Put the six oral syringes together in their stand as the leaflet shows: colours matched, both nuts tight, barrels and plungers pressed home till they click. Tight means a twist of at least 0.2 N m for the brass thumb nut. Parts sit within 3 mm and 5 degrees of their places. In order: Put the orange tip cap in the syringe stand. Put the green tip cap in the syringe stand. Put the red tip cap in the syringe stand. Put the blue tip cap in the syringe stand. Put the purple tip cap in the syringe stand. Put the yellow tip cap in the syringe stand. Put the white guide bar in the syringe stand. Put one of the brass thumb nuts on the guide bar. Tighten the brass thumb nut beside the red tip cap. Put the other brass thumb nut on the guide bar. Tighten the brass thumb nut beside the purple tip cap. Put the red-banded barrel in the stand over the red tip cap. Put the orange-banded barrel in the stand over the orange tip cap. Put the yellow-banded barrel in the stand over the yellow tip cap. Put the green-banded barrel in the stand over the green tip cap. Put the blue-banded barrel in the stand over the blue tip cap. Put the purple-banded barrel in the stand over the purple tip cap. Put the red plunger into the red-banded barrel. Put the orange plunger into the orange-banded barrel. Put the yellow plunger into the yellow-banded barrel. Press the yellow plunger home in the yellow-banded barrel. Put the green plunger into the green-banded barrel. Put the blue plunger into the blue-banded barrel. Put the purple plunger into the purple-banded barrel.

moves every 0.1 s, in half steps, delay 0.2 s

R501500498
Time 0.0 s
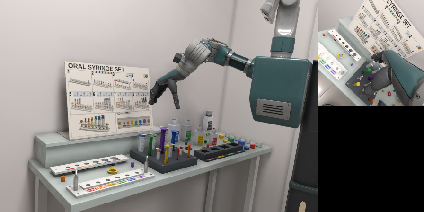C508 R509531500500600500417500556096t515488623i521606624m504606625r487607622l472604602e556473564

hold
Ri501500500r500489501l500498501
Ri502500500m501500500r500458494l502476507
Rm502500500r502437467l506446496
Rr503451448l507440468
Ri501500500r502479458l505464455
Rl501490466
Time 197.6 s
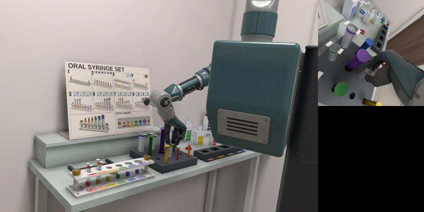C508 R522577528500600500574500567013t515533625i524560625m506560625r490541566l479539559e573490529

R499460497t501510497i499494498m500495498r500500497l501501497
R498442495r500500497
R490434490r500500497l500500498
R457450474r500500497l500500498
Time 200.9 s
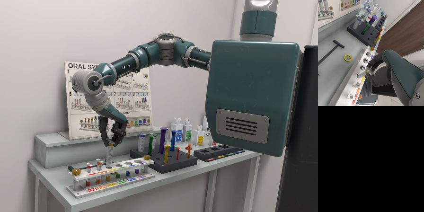C508 R468562465500600500574500567011t515535624i524561625m506560625r490542556l478542551e507480493

R500506496505490498500
R500508496505490498500
R502510496503494499500
R502510496t500509497r500501499
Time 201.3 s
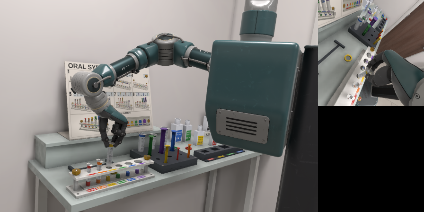C508 R468563464501600503570497571011t515535624i524561625m506560625r490542556l478542551e505481491

R502510496
R502512496
R502512496
R501510498
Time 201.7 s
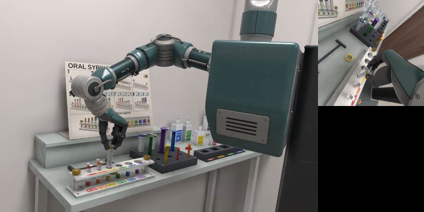C508 R468566464501600503569497572011t515535624i524561625m506560625r490543556l478542551e505482491

R499510497
R499510497
R501510498
R501510498
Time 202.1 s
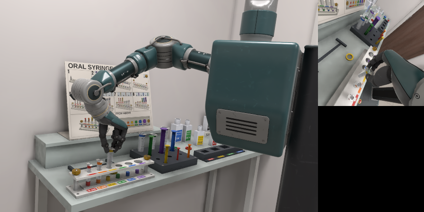C508 R468568464501600503569497572011t515535624i524561625m506560625r490543556l478542551e504484490

R502510496
R502510496
R502510496
R501510498
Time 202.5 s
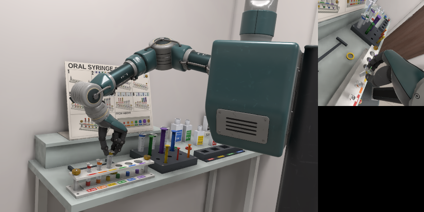C508 R468570464501600503569497572011t515535624i524561625m506560625r490543556l478542551e504485490

R501510498
R499512497
R500508496
R502504496
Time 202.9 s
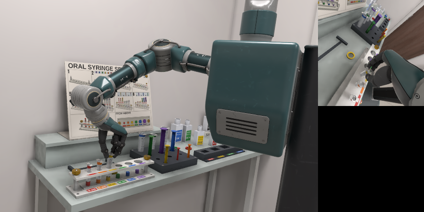C508 R468573464501600503569497572011t515535624i524561625m506560625r490543556l478542551e503487490

hold
hold
hold
Rt500505499i500497499m500498499
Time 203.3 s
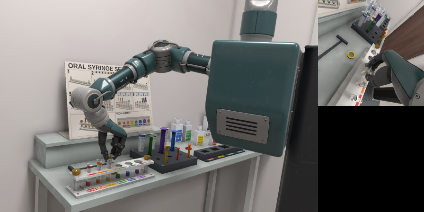C508 R468573464501600503569497572011t515535624i524561625m506560625r490543556l478542551e503487490

Rt500500501i500499500m500499500
Rt500499500i500501500m500501500
Rt500499499i500502500m500502500
Rt500499499i500503500m500503500
Rt500497500i500503500m500503500
